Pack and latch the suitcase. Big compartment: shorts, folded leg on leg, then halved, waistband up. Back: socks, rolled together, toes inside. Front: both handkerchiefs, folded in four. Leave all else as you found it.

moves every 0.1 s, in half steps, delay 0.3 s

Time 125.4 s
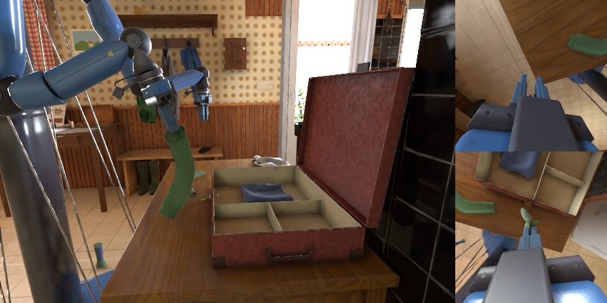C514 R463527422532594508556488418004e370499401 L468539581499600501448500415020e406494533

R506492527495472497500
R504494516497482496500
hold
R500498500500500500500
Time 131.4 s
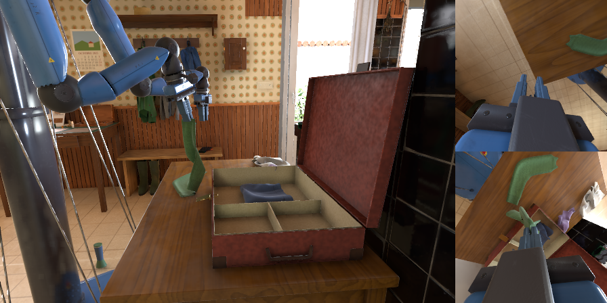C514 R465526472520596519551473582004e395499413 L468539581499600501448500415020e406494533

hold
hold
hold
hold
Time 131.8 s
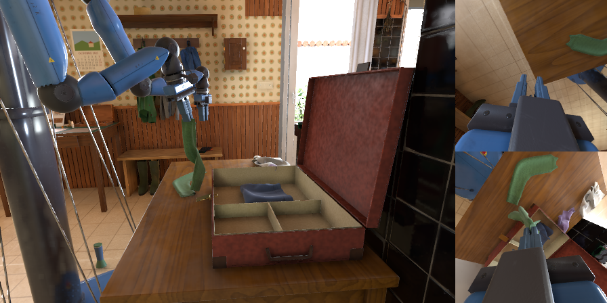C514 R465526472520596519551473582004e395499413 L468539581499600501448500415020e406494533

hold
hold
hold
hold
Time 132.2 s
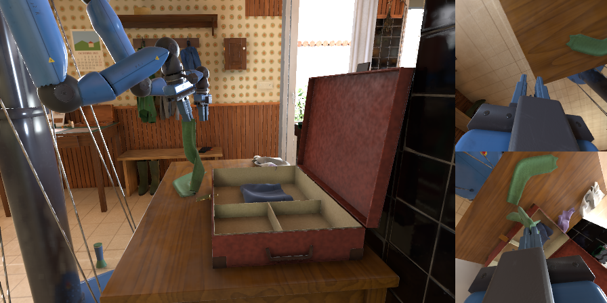C514 R465526472520596519551473582004e395499413 L468539581499600501448500415020e406494533

hold
hold
hold
hold
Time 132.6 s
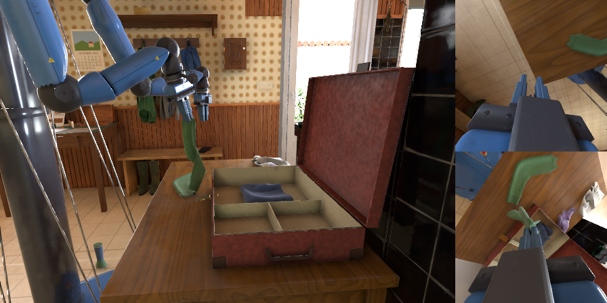C514 R465526472520596519551473582004e395499413 L468539581499600501448500415020e406494533

hold
hold
hold
hold
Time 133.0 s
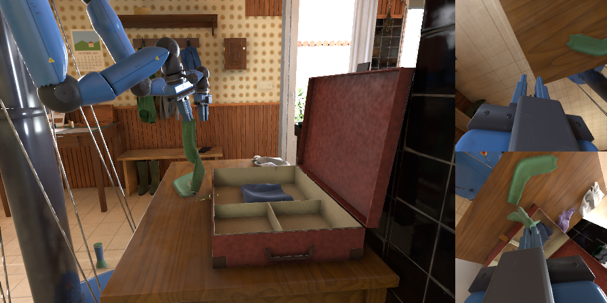C514 R465526472520596519551473582004e395499413 L468539581499600501448500415020e406494533

hold
hold
hold
hold
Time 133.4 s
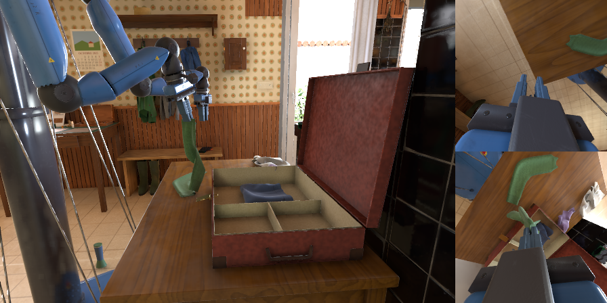C514 R465526472520596519551473582004e395499413 L468539581499600501448500415020e406494533

hold
hold
hold
hold
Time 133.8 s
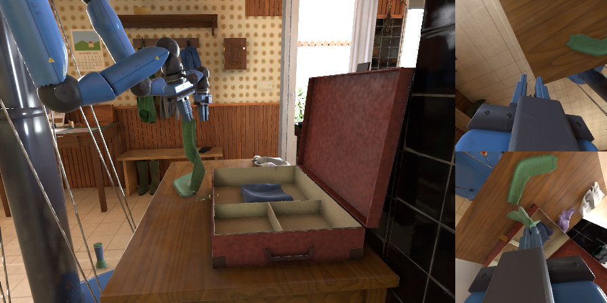C514 R465526472520596519551473582004e395499413 L468539581499600501448500415020e406494533

R497500494498494498500
R495500491495486497500
R494500487495480495500
R494500485495476493500
R491500483493474493500
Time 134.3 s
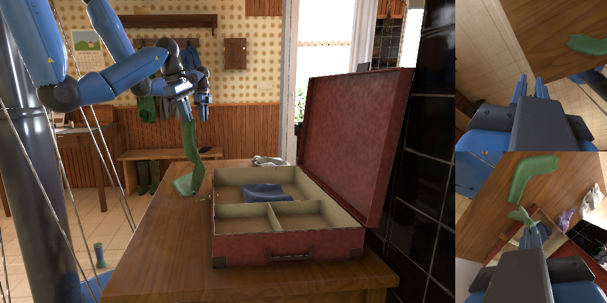C514 R465526471520596519548474584004e395499413 L468539581499600501448500415020e406494533

R491502481493474493500
R491502483493474493500
R491502483493474493500
R491502483493474493500
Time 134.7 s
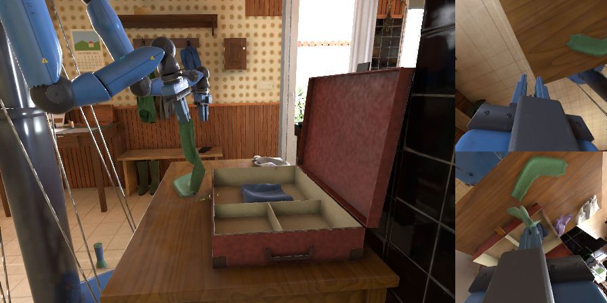C514 R463526468521596518530476592004e393500411 L468539581499600501448500415020e406494533

R491500483495474495500
R491500481495474495500
R493502481493474493500
R493502483493474493500
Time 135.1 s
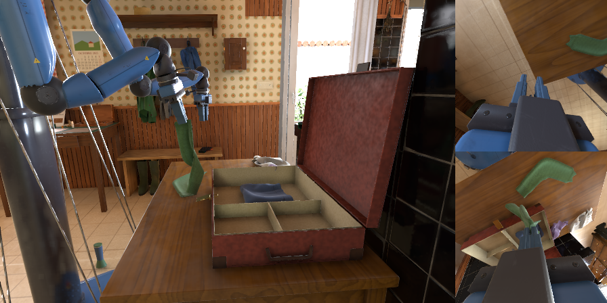C514 R461526464523596518510479597004e389500408 L468539581499600501448500415020e406494533

R491500483493474493500
R491500483493474493500
R494504487495476495500
R498512502495484497500
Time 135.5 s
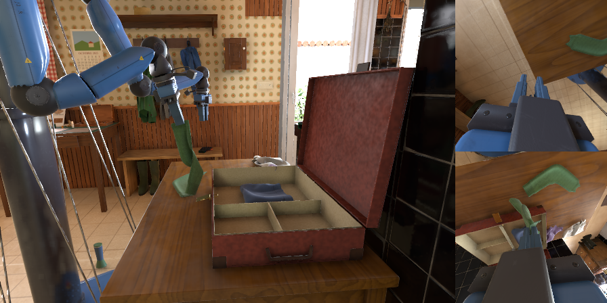C514 R459527460524595518489484598004e386500405 L468539581499600501448500415020e406494533

R505520521498492500500
R509524533499496504500
R512526537
R510528537501502504500
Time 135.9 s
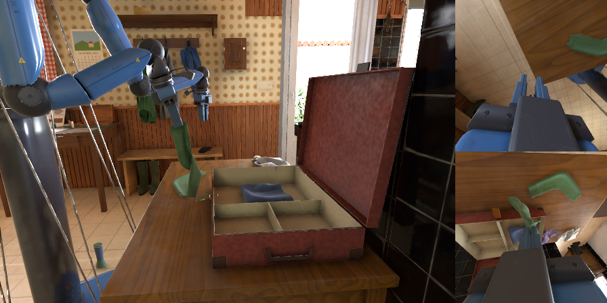C514 R458529459524595518474489596004e383500403 L468539581499600501448500415020e406494533

R510526537501506506500
R510526537501508504500
R510528537503510504500
R510528537503510506500
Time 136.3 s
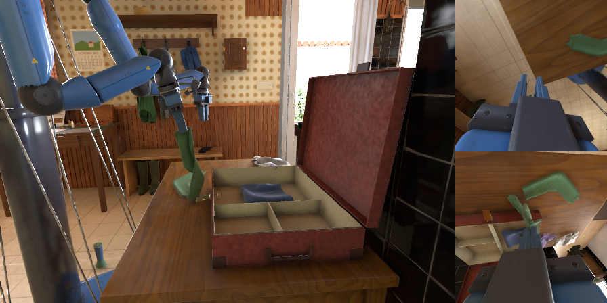C514 R461535467521596518474488596004e388500407 L469539581499600501448500415020e406494533

R508526537503510506500
R510526537503512504500
R510528537503512504500
R508528537503514506500
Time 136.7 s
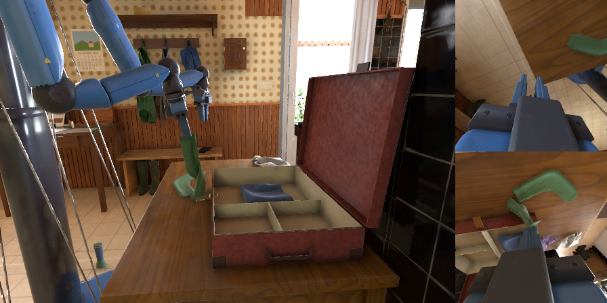C514 R463541475518597517482486597004e393500412 L468539581499600501448500415020e406494533

R505528536503516506500
R504528536503518506500
R502528536503520506500
R500530536503522506500
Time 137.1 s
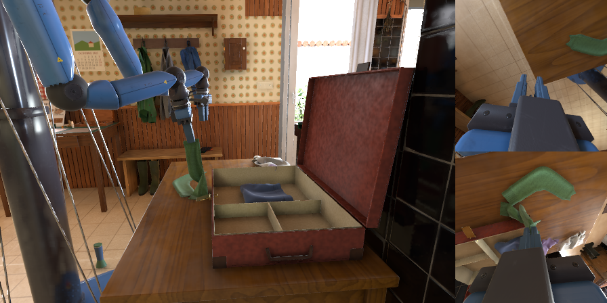C514 R465548484516597517493484598004e398499417 L468539581499600501448500415020e406494533

R500530536503522506500
R502530536503522506500
R501530534503520506500
R500522526503516504500
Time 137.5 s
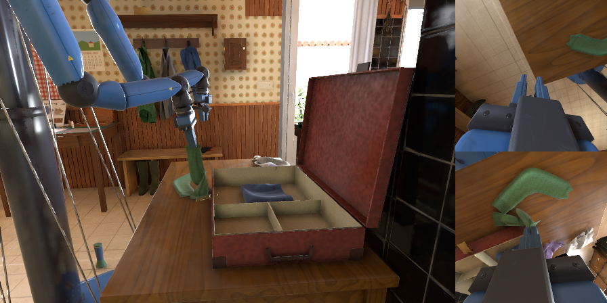C514 R465554492515598516509482598004e401497422 L468539581499600501448500415020e406494533

R499514518502512502500
hold
R498500502500502502500
hold
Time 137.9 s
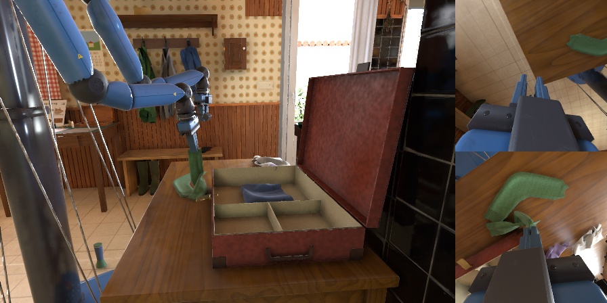C514 R465560499513598516523481595004e405495428 L469539581499600501448500415020e406494533

hold
hold
R500486498500494502500
R497468496499488504500
R495454495497482505500
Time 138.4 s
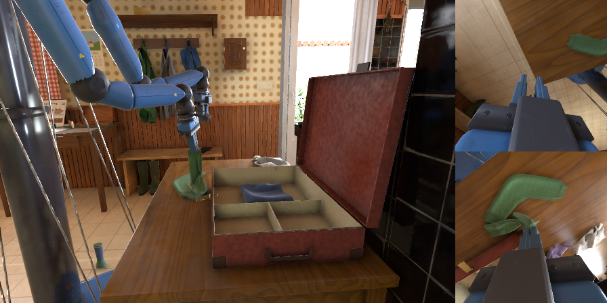C514 R465561499513598516525481595004e406494429 L468539581499600501448500415020e406494533

R493446495497478507500
R493442495497478509500
R493440495497478509500
R493442495497476509500
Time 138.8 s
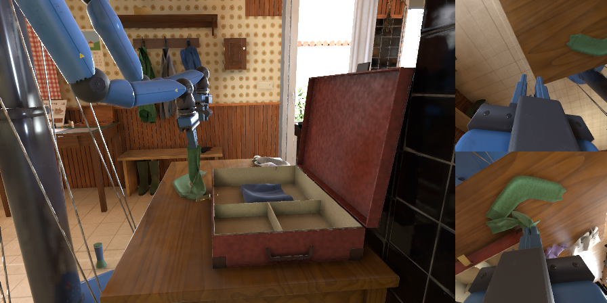C514 R465555499509598516518483597004e406494429 L468539581499600501448500415020e406494533

R493448495497476509500
R494460501500478510500
R497470505502478512500
R497476507502478512500
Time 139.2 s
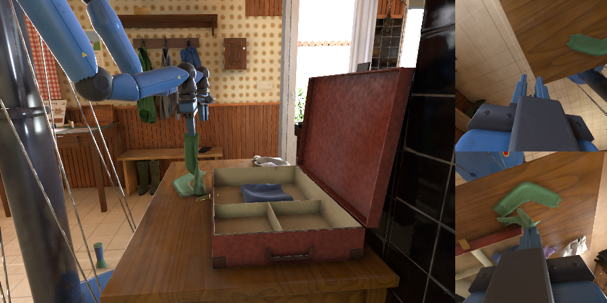C514 R463542498501599515501485599004e408493430 L468539581499600501448500415020e406494533

R497476509502480512500
R495476509504480512500
R495474509504478512500
R495476507504478512500
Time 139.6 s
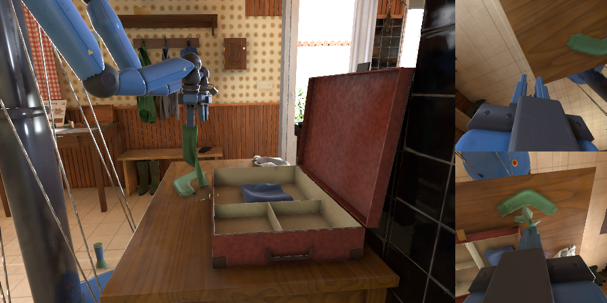C514 R462534498490598515485484598003e413491433 L468539581499600501448500415020e406494533

R495474507504478512500
R497474509502478512500
R497476509502480510500
R497484507503486508500
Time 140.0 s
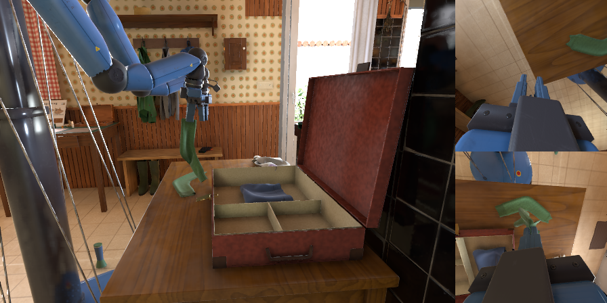C514 R461529500479597515471480594003e417488436 L468539581499600501448500415020e406494533

R497492505503492504500
R498496500500496502500
hold
hold
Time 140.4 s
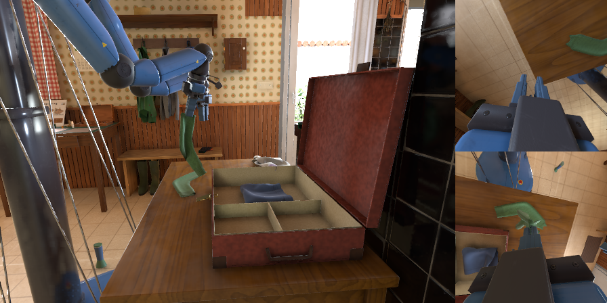C514 R460524502470595513460476588003e421485439 L469539581499600501448500415020e406494533

hold
hold
hold
hold
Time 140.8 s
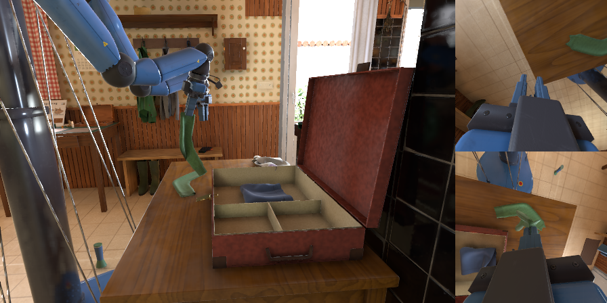C514 R460524502469594512459475588003e422484440 L468539581499600501448500415020e406494533

hold
hold
hold
hold
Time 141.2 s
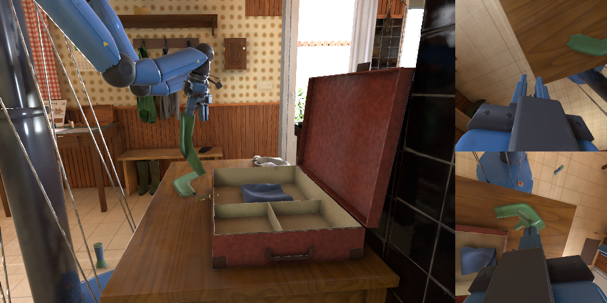C514 R460524502469594512459475588003e422484440 L468539581499600501448500415020e406494533

hold
hold
hold
hold
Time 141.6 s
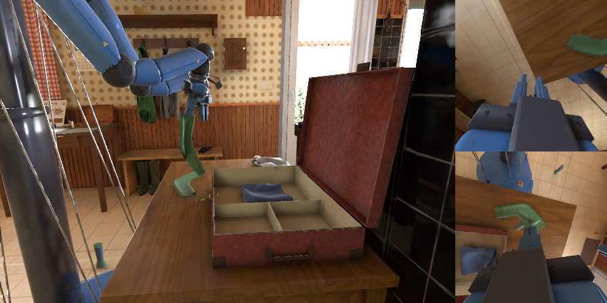C514 R460524502469594512459475588003e422484440 L468539581499600501448500415020e406494533

hold
hold
hold
hold
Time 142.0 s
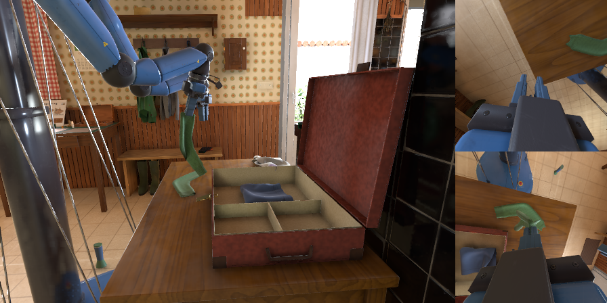C514 R460524502469594512459475588003e422484440 L468539581499600501448500415020e406494533

hold
hold
B499496500
B497487500
R500498498 B494474500
